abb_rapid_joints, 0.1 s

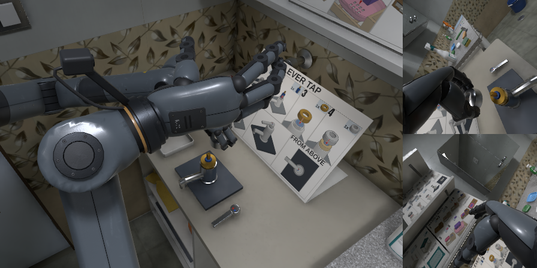R joints 49 13 -39 125 -17 -76 137, 536 76 580, 57 82 7, 82 -57 2, 96, tips 17 -13 122, 29 106 123, 6 107 125, -18 107 121. L joints 19 56 -14 107 70 -65 -40, 603 296 174, 27 14 -95, -47 88 -1, 44, tips 17 -16 124, 26 -76 125, 6 -77 125, -13 -42 56. Torso joints 698. Camera 409 -247 780, 18 67 -72, 96 -26 0
T_ROB_R: MoveAbsJ [49.4,13.5,-39.0,124.8,-16.8,-76.5,137.1], vmax, fine, tool0;
T_ROB_R: g_MoveTo 96.0;
T_ROB_R: Set_thumb [16.8,-12.6,122.0];
T_ROB_R: Set_index [29.1,106.0,123.5];
T_ROB_R: Set_middle [5.6,106.9,124.6];
T_ROB_R: Set_ring [-18.0,106.8,121.1];
T_ROB_L: MoveAbsJ [19.2,56.0,-13.8,107.2,69.5,-65.2,-39.9], vmax, fine, tool0;
T_ROB_L: g_MoveTo 43.6;
T_ROB_L: Set_thumb [16.8,-16.1,123.5];
T_ROB_L: Set_index [26.2,-75.8,124.9];
T_ROB_L: Set_middle [5.6,-76.6,124.6];
T_ROB_L: Set_ring [-13.5,-41.7,56.5];
Set_torso [697.7];

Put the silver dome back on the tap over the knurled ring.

T_ROB_R: MoveAbsJ [49.3,13.5,-39.0,124.6,-16.8,-76.3,137.1], vmax, fine, tool0;
T_ROB_L: MoveAbsJ [13.6,56.1,-12.1,112.7,67.9,-64.6,-38.0], vmax, fine, tool0;
T_ROB_L: g_MoveTo 28.8;
T_ROB_L: Set_thumb [17.9,-34.5,120.4];
T_ROB_L: Set_index [25.3,-66.7,123.6];
T_ROB_L: Set_middle [5.6,-66.4,122.5];
T_ROB_L: Set_ring [-13.3,-41.8,56.4];
